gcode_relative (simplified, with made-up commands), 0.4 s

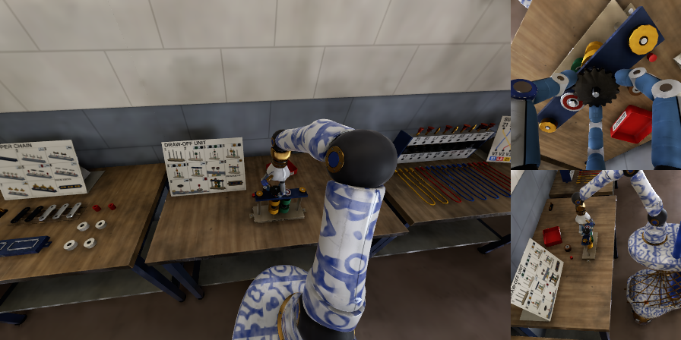R 503 15 1051, -1 0 -100, 97 26 -1, 49, tips 0 -33 146, 29 16 146, -27 16 146. Base. Camera 23 144 1622, 73 -6 -68, -8 -100 0

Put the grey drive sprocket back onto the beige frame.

G91 G1 X0.2 Y0.1 Z-3.5 A0.0 B0.0 C0.0 S34.6
M100 (thumb) 0.0 -11.5 4.0
M100 (index) 14.9 7.6 6.8
M100 (middle) -13.6 8.6 7.7
